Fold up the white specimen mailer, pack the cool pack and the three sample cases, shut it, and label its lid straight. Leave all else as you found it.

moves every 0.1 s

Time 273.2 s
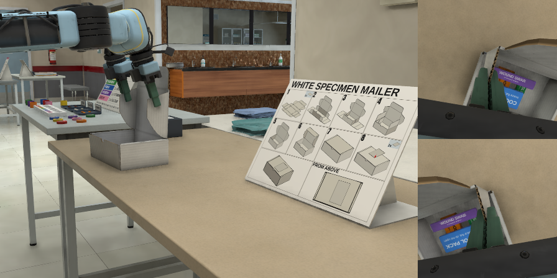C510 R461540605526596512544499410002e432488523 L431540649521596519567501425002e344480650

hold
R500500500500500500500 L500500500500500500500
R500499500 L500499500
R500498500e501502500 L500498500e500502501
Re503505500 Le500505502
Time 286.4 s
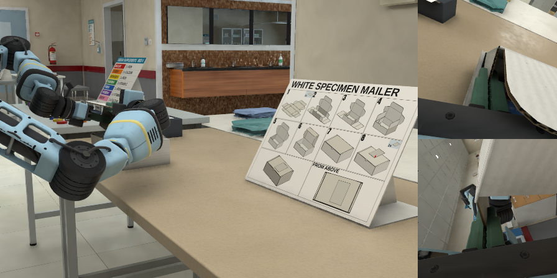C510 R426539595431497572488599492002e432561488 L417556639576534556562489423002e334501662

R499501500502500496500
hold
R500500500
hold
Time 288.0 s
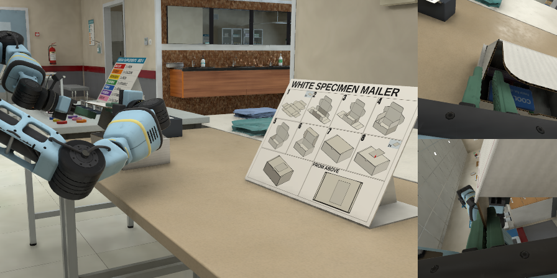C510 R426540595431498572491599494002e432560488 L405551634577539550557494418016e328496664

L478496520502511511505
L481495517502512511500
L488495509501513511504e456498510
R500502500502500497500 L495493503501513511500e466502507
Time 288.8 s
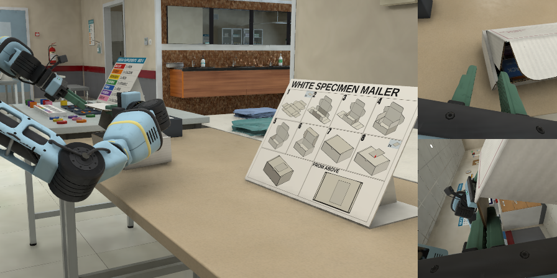C510 R426542595430501572505600503002e432562489 L398543639574563524521512403032e298492671

R501507501508500487500 L501486498502513511504e492496499
R501505500508501488500 L501485498502512510500e496496499
R502507500508501488500 L501488498502512511504e500498500
R502506500508500487500 L502488498502513511500e503499500
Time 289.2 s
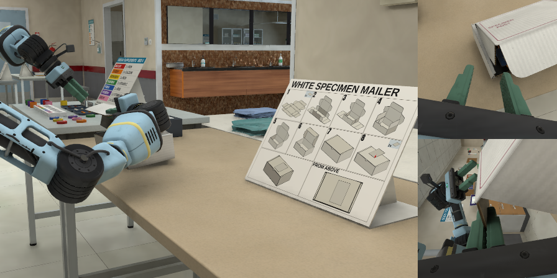C510 R427544595431505572523596515002e431563489 L398537638566574513500517401040e296490671

R502507501508500488500 L502491498501513511504e506500500
R502507502508501488500 L501494498502512511500e509498498
R502505502508501488500 L502496498502512511504e511494497
R501505501508500488500 L503499497502513511500
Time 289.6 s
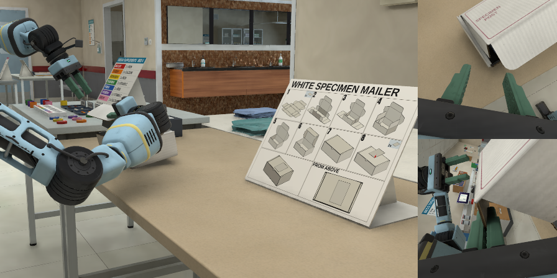C510 R427547595432508573539588526002e430564489 L399534637554584503478517404048e299489670

R502504502508500488500 L504500496502513511504
R503505502508500488500 L505502495502512511500
R503505502508500488500 L508501495502512510503
R503503501506500490500 L510501494502512511500
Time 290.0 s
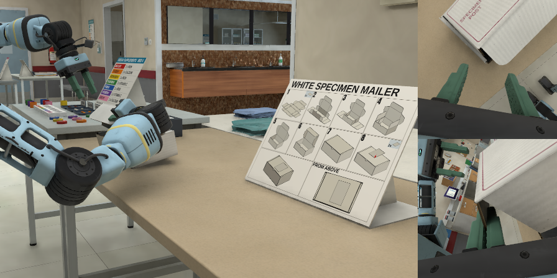C510 R429549596434511574553577536002e429564490 L402535635540592496458515411055e308487668

R502502501504500493500 L512502492502512511504
R502501501503501496500 L514502490502512510500
L516501490502512511504
L517501489502512511500
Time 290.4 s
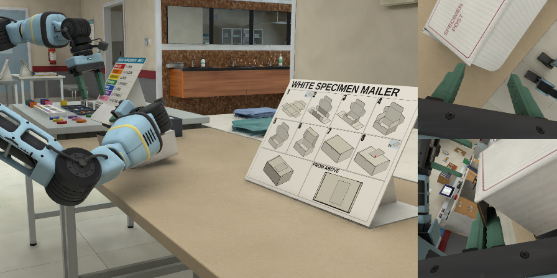C510 R429550597435512575557573538002e429565491 L409535631522597493440508421063e322485663

L518501488502513510504
L519502487502513510500
L520502487502512511504
L521503487502512511500
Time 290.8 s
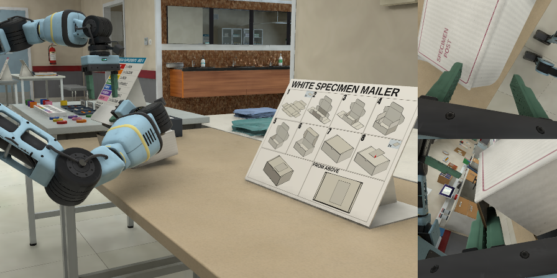C510 R429550597435512575557573538002e429565491 L417536626504600493425498434071e339486654

L522503487502511510500
L518503489502509508500
L512502492501507506500
L506501496
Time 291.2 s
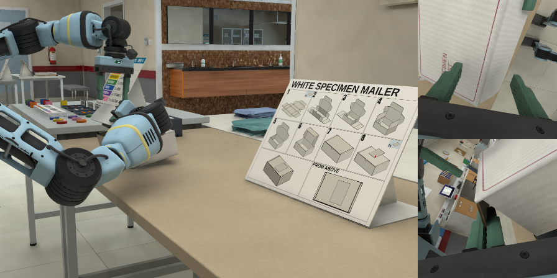C510 R429550597435512575557573538002e429565491 L424537621492600494418491444071e353488641

L502500499500501500505
hold
L500500500500500500497
hold
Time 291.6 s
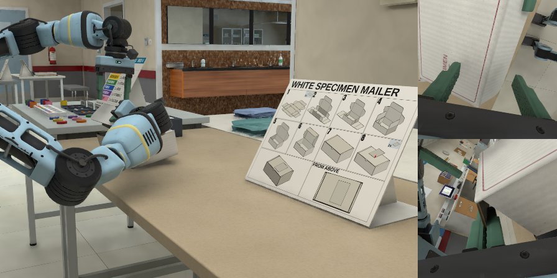C510 R429550596435512575557573538002e429565491 L424537621492600494417490445073e354488641

hold
hold
L502502502
L504504504500500501506
L505506504499500502500
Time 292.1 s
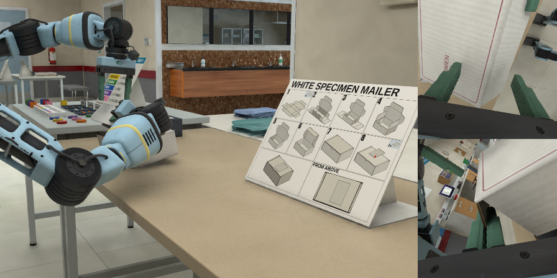C510 R429550596435512575557573538002e429565491 L425538622491599494417490445079e355489640

L505506504499500502504
L504507504499500502500
L504507504499500502505
L503507503498500502500
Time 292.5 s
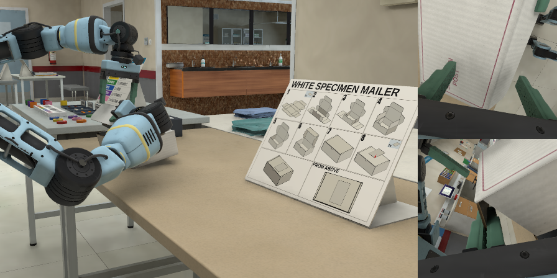C510 R429550596435512575557573538002e429565491 L427541624488599492418486445088e357492637

L502506502498500502504
L501506501499500502500
L501507501499500502500
L500507501
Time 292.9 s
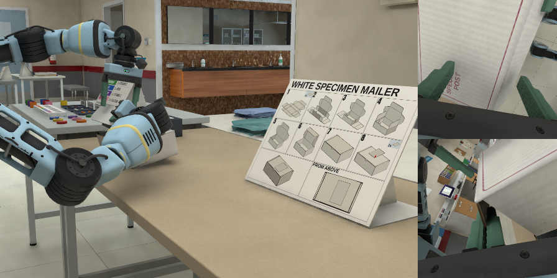C510 R429550596435512575557573538002e429565491 L428544624485598490418482445092e359495636

L499507500500500501500
L499507499
L498507498500500500500
L497507498
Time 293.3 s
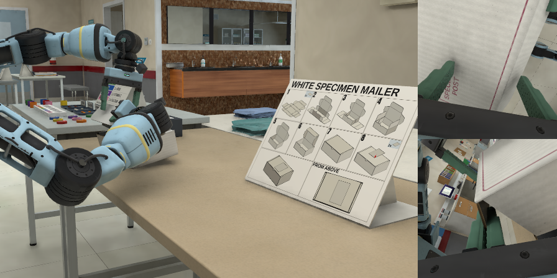C510 R429550596435512575557573538002e429565491 L427547624484598490418481445092e359496637

L496507498
L496508497500500500500e496498504
Re502498498 L496506497
hold
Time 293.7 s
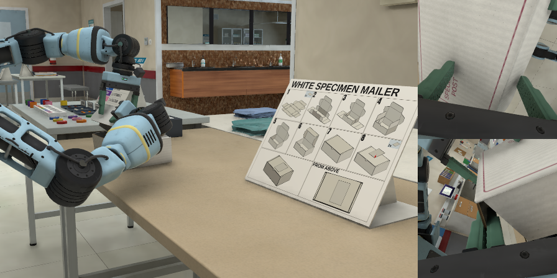C510 R429550596435512575556574538002e429565490 L426550623485598490418482445093e358496639

hold
hold
hold
L499502500500500500496
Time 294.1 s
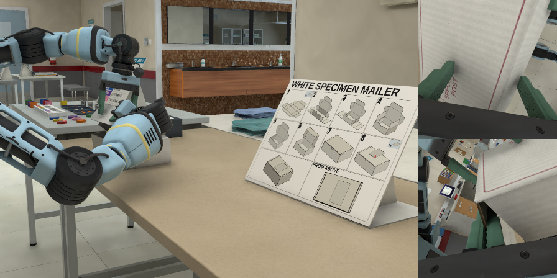C510 R429550596435512575557573538002e430564490 L426550623485598490418482445093e358495639

hold
hold
R500499500500500499515 L500501500500500500506
R499498499500500499513
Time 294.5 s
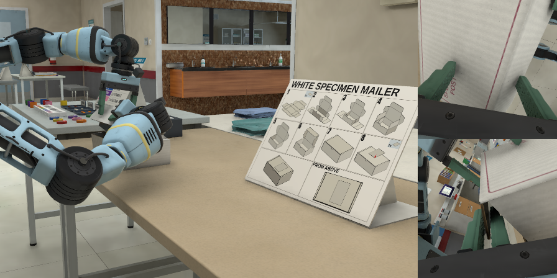C510 R429549596435512575557573538017e430564490 L426550623485598490418482445089e357495639

R498498499
R499499499
R500500499
R503499496
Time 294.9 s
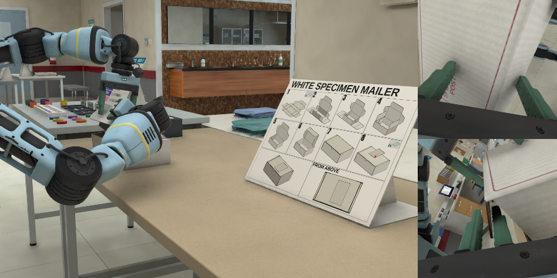C510 R429549596435512575557573538015e430564490 L426550623485598490418482445089e357495639

R507498492
R511498487
R515498483
R517498482
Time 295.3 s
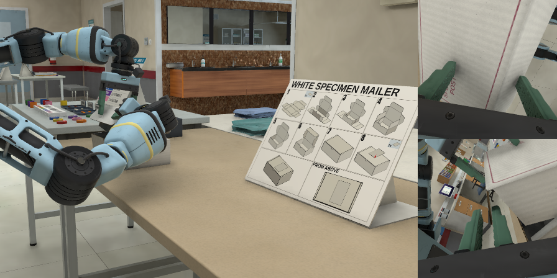C510 R434548589435512575557573538015e430563486 L426550623485598490418482445089e357495639

R515498483
R512498486
R509499490
R505500495
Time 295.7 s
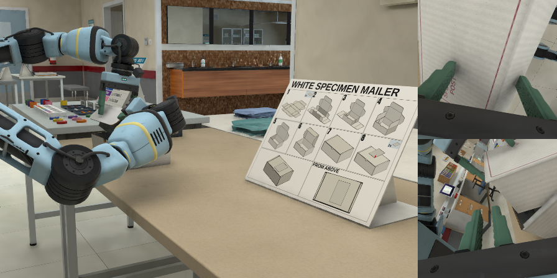C510 R439547584435512575557573538015e431562483 L426550623485598490418482445089e357495639

hold
R500500500
hold
L501502501500500500506
L501503501501500498500
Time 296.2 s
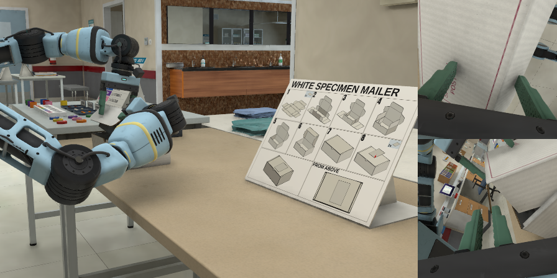C510 R439547584435512575557573538015e431562483 L426550623485598490418482445085e358496639

L501504501503500495505
L502505502504500494500
L502505501504500494496
L502505501504500494500
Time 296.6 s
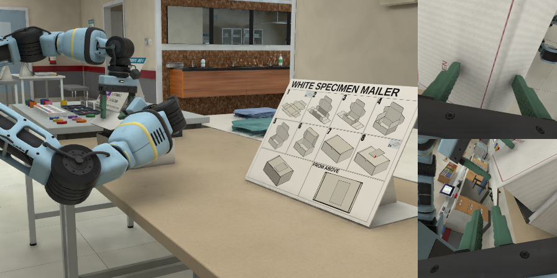C510 R439547584435512575557573538015e431562483 L426552623493600496417492445077e355494642

L501505501504500494495
L501505501504500494500
L501504500504500494496
L501504500503500494500
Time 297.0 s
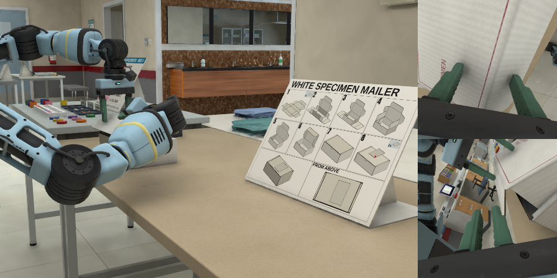C510 R439547584435512575557573538015e431562483 L426554623502600502417503445068e352493645

L501504501503500495500
L501503501502500497500
hold
hold
